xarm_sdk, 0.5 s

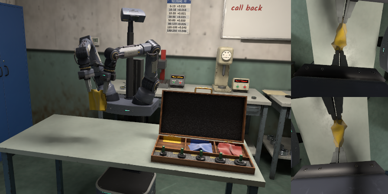R 529 -58 311, 0 19 -98, 100 0 0, 3. L 529 47 313, 1 -19 -98, -100 0 -1, 2. Base. Camera 1816 669 636, -93 -27 -24, -28 96 3
right.set_servo_cartesian([529.2, -58.1, 311.3, -179.7, -11.0, 90.1])
right.set_gripper_position(21)
left.set_servo_cartesian([529.4, 46.6, 312.8, -179.7, -10.9, -90.0])
left.set_gripper_position(17)
base.move(0.0, 0.0, 0.0)

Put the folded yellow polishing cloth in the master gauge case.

right.set_servo_cartesian([528.9, -56.3, 311.6, -179.8, -10.9, 90.1])
right.set_gripper_position(5)
left.set_servo_cartesian([529.2, 48.3, 312.9, -179.6, -11.0, -90.1])
left.set_gripper_position(2)
base.move(-4.4, 156.6, 2.4)
